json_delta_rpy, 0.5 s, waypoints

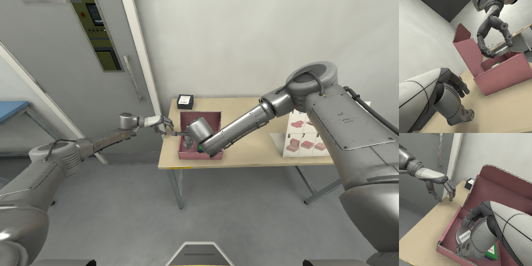R 589 66 112, 0 22 -97, 100 0 0, 44, tips 14 20 134, 26 77 135, 7 83 135, -11 76 131. L 730 198 60, 12 -52 -85, -28 80 -53, 38, tips 14 -24 134, 24 -78 136, 7 -78 136, -12 -77 132. Base. Head 0 45. Camera 139 4 637, 70 0 -71, 0 -100 0

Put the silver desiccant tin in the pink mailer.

{"right": {"position": {"x": -0.2, "y": -1.2, "z": 1.3}, "rotation": {"roll": 0.4, "pitch": -0.2, "yaw": -0.1}, "grip": 0.28, "thumb": {"thumb_x": -4.0, "thumb_y": 22.0, "thumb_z": -5.0}, "index": {"index_x": -1.3, "index_y": -8.6, "index_z": -2.1}, "middle": {"middle_x": -0.3, "middle_y": -9.7, "middle_z": -1.9}, "ring": {"ring_x": 0.3, "ring_y": -2.3, "ring_z": -0.5}}, "left": {"position": {"x": 22.4, "y": -4.0, "z": -5.7}, "rotation": {"roll": -2.1, "pitch": -3.3, "yaw": -8.2}, "grip": 0.34, "thumb": {"thumb_x": 0.2, "thumb_y": -0.6, "thumb_z": 0.4}, "index": {"index_x": 0.0, "index_y": 2.0, "index_z": -0.4}, "middle": {"middle_x": 0.0, "middle_y": 2.3, "middle_z": -0.4}, "ring": {"ring_x": 0.0, "ring_y": 1.0, "ring_z": 0.0}}, "base": {"forward": 0.0, "left": -0.1, "turn_left": 0.0}}
